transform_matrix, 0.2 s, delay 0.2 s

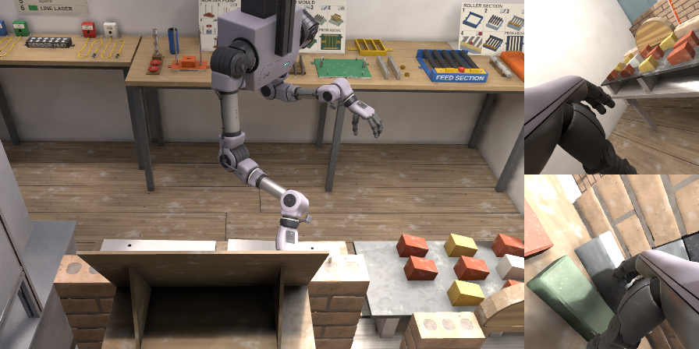R 464 -453 64, -19 -36 -91, 78 -62 8, 85, tips 15 -3 124, 25 97 126, 5 97 126, -15 97 122, -38 93 107. L 372 269 192, 34 0 -94, -94 0 -34, 85, tips 15 3 125, 25 -97 126, 5 -97 126, -15 -97 122, -38 -94 107. Base. Camera 1020 -1335 1297, -46 63 -63, 79 62 3
right matrix: 0.600 0.777 -0.190 0.464 0.695 -0.624 -0.356 -0.453 -0.395 0.082 -0.915 0.064; gripper: 0.085; thumb: 0.015 -0.003 0.124; index: 0.025 0.097 0.126; middle: 0.005 0.097 0.126; ring: -0.015 0.097 0.122; little: -0.038 0.093 0.107
left matrix: -0.001 -0.940 0.341 0.372 -1.000 0.001 -0.001 0.269 0.001 -0.341 -0.940 0.192; gripper: 0.085; thumb: 0.015 0.003 0.125; index: 0.025 -0.097 0.126; middle: 0.005 -0.097 0.126; ring: -0.015 -0.097 0.122; little: -0.038 -0.094 0.107
base: 0.000 0.000 0.000

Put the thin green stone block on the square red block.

right matrix: 0.608 0.771 -0.189 0.465 0.693 -0.632 -0.348 -0.452 -0.387 0.081 -0.919 0.042; gripper: 0.075; thumb: 0.015 0.003 0.124; index: 0.025 0.090 0.126; middle: 0.005 0.090 0.126; ring: -0.015 0.090 0.122; little: -0.036 0.087 0.110
left matrix: -0.001 -0.940 0.341 0.372 -1.000 0.001 -0.001 0.269 0.000 -0.341 -0.940 0.192; little: -0.038 -0.095 0.107
